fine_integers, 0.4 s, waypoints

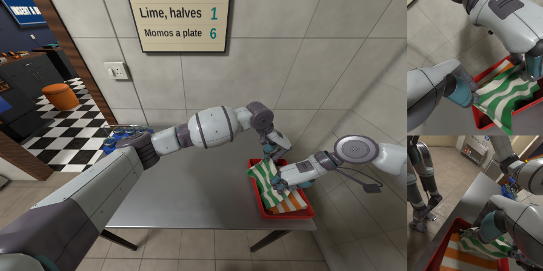R 403 -303 993, 0 1 -100, 3 100 1, 0, tips 16 47 153, 26 64 154, 7 66 155. L 556 -311 994, 0 1 -100, 3 100 1, 0, tips 23 -46 154, 30 -65 156, 6 -61 154. Base. Head 0 43. Camera 167 0 1501, 73 0 -68, 0 -100 0
40339,-30276,99276,414,31405,234,0,1582,4701,15251,2579,6429,15357,658,6629,15533,55575,-31052,99446,-491,-31386,-184,0,2299,-4574,15361,3030,-6503,15561,612,-6097,15372,0,0,0,3,7500

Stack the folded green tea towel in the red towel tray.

40298,-34297,96225,439,31344,2000,0,2559,7907,13856,2873,4568,14490,699,5348,14875,55688,-35017,96446,-495,-31424,-1941,0,2529,-8042,13824,2797,-4006,14372,668,-5214,14804,2,-34,1,2,7498
